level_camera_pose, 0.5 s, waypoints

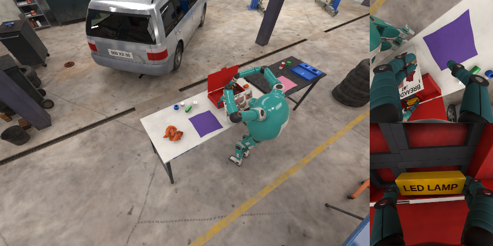R 577 1424 1696, -17 96 22, -87 -4 -49, 126, tips 0 -74 146, 12 69 146, -12 68 147. L 367 1165 1102, 0 100 0, -100 0 8, 64, tips 0 41 145, 12 -40 147, -12 -40 147. Base. Camera 1495, -1 79 61, 100 1 0
R644856674483596522413496451126t500500500i500500500m500500500 L592791525500600500400500508064t500500500i500500500m500500500 B500500500

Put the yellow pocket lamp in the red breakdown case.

R642857673483596524413497451111t500517505i500486503m500484504 L592791525500600500400500508063m500500499
